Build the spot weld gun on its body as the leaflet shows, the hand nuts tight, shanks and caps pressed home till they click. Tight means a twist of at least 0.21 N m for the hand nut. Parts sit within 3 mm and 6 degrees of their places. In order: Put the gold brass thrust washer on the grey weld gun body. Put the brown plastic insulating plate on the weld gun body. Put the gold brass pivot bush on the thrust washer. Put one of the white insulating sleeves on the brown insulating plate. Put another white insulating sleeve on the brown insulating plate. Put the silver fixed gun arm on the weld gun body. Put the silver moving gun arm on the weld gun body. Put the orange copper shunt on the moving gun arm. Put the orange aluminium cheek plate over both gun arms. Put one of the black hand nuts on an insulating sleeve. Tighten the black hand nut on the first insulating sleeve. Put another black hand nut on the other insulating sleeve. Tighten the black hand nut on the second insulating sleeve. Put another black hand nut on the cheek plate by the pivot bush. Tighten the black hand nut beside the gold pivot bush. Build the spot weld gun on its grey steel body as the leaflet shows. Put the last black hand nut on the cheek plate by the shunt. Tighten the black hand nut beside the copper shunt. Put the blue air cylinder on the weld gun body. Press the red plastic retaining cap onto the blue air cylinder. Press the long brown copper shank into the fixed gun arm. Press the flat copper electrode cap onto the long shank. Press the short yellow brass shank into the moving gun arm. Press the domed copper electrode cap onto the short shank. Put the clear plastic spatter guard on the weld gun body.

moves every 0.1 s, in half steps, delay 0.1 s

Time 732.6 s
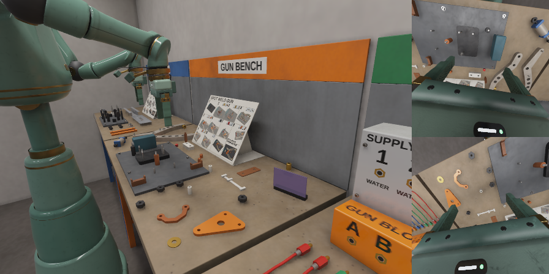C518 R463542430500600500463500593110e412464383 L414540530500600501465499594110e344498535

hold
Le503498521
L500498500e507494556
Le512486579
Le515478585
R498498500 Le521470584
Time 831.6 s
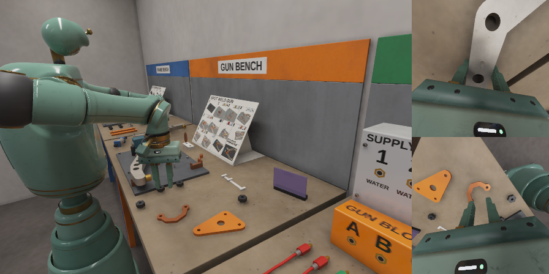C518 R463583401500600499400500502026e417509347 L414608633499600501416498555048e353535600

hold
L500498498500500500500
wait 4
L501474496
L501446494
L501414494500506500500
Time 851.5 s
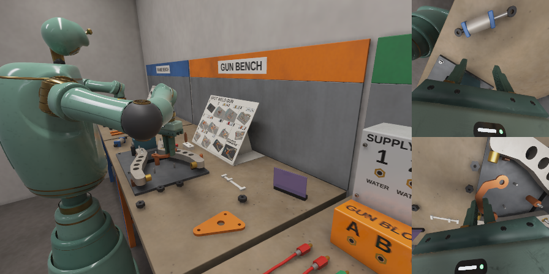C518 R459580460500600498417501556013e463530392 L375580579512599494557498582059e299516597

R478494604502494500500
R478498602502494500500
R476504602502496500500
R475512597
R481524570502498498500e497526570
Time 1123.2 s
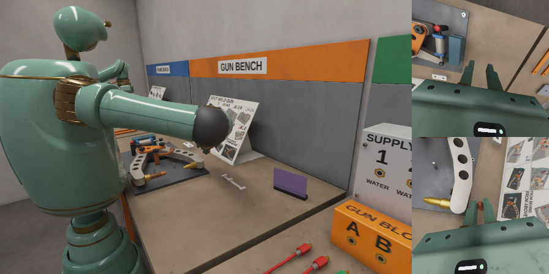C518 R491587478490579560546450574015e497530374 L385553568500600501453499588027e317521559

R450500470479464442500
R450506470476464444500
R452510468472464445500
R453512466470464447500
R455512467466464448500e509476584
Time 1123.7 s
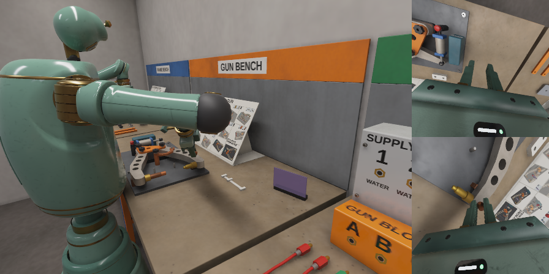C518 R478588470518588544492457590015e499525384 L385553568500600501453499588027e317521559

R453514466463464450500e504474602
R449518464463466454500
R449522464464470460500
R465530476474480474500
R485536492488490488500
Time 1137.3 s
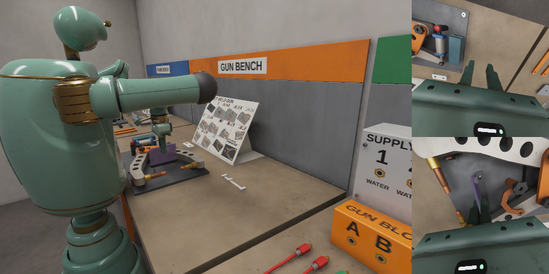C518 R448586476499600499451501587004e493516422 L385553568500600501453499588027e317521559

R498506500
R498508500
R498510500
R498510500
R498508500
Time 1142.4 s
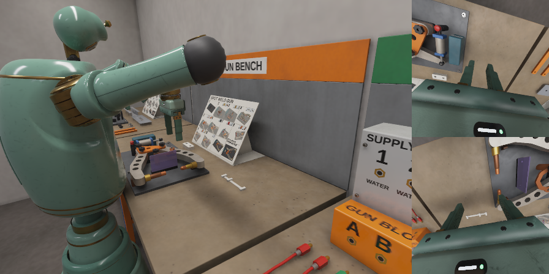C518 R467558441499600499452500588080e496498375 L385553568500600501453499588027e317521559

hold
hold
hold
hold
hold
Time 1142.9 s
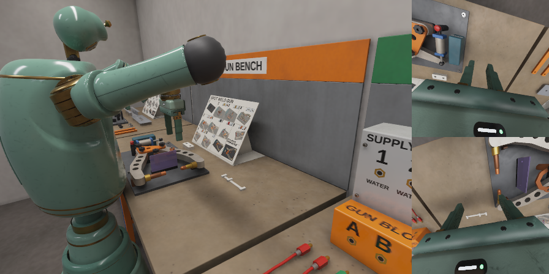C518 R467558441499600499452501588080e496498375 L385553568500600501453499588027e317521559

done
